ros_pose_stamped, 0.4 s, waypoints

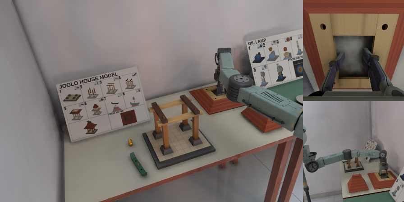R 894 -126 25, 0 0 -100, -98 18 0, 50. Base. Camera -42 701 768, 79 -32 -53, -43 -90 -10
pose: {position: {x: 0.8936, y: -0.1257, z: 0.0248}, orientation: {x: -0.641, y: 0.768, z: 0.001, w: 0.000}}
gripper: {position: 0.0496}
base: {forward: 0.0000, left: 0.0000, turn_left: 0.000}

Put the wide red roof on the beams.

pose: {position: {x: 0.8938, y: -0.1257, z: 0.0649}, orientation: {x: -0.640, y: 0.768, z: 0.000, w: 0.000}}
gripper: {position: 0.0521}
